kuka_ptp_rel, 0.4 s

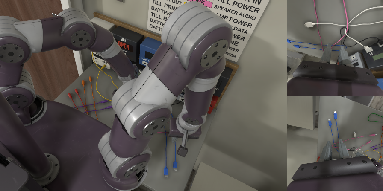R joints 31 13 9 147 -130 -9 75, 270 -283 205, 12 6 -99, -43 90 0, 25. L joints -34 17 64 72 47 12 -76, 400 -84 110, 17 -31 -94, 91 42 3, 27. Torso joints 777. Base. Camera -130 -312 896, 57 26 -78, 48 -87 6

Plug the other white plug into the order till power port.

L: PTP_REL {A1 -0.66, A2 -3.10, A3 8.38, A4 -7.58, A5 -2.51, A6 10.10, A7 -21.22}
